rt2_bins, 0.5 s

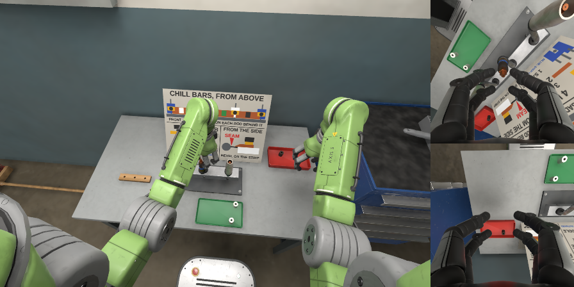R 473 -288 1024, 0 0 -100, -1 100 0, 40, tips 18 -28 147, 18 28 147, -18 28 146, -18 -28 146. L 488 77 983, 0 0 -100, 79 62 0, 24, tips 19 20 147, 18 -20 146, -18 -20 146, -18 20 146. Base. Head 5 55. Camera 105 5 1639, 57 5 -82, 9 -100 0

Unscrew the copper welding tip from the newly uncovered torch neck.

0 128 128 128 128 128 128 174 128 128 128 128 128 128 128 128 128 128 128 128 123 125 128 128 128 54 207 128 128 128 128 128 128 128 128 128 128 128 128 128 128 128 128 128
